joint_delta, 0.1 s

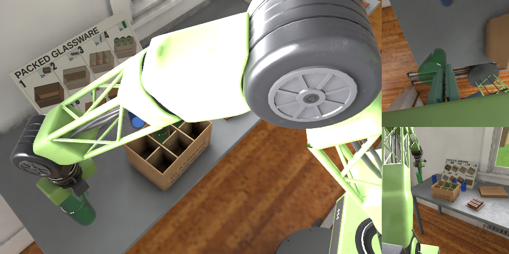R joints -16 34 96 0 50 33, 835 219 184, 0 0 -100, -29 -96 0, 5. Torso joints 555. Base. Camera 491 384 907, 20 -52 -83, -93 -38 1

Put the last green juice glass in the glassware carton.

R505489495501515495495 B500500500
